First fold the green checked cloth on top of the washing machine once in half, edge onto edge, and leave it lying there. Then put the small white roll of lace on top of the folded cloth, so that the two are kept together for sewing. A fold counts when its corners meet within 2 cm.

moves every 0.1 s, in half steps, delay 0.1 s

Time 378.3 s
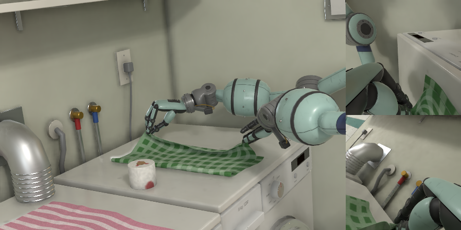C513 R469606655436577493425436486000t514541624i522550626m505542622r488547622e596587636 L539607600435555553436497424000t514458625i521450625m507451626r488453622e589569485

R483464473 L499454464
R472446458 L490436448
R469442451501500502500 L483432443
R468438449 L474430444e494478460
R469438451502498504500 L468430447e492460465
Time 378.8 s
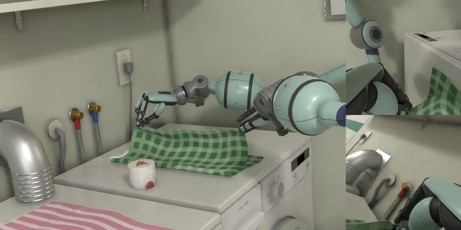C513 R461596646436576493425436486000t514541624i522550626m505542622r488547622e591583634 L536594589435555553436497424000t514458625i521450625m507451626r488453622e587564476

R468440449502496504500 L463434445e493464474
R466448443502496504500 L458442441e496474477
R464460438502498504500 L454458436e498486483
R462470439503498505500 L450468434e501488481
R467480448 L457480442e499500494
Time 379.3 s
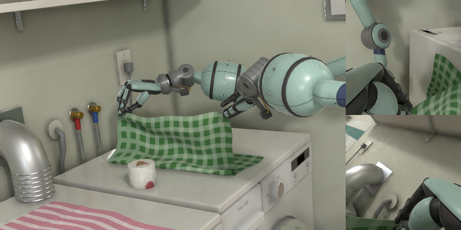C513 R450584632434575493427434483000t514541624i522550626m505542622r488547622e581576626 L524580574435555553435497424000t514458625i521450625m507451626r488453622e585552466

R478486455502498504500 L466488455e503518501
R494490472 L481492474
R509494488
hold
hold
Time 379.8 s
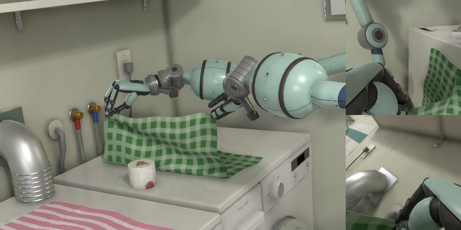C513 R443582625433574493428433481000t514541624i522550626m505542622r488547622e574569617 L517578566435555553435497424000t514458625i521450625m507451626r488453622e585552462

R518494499498500501500
hold
hold
hold
hold
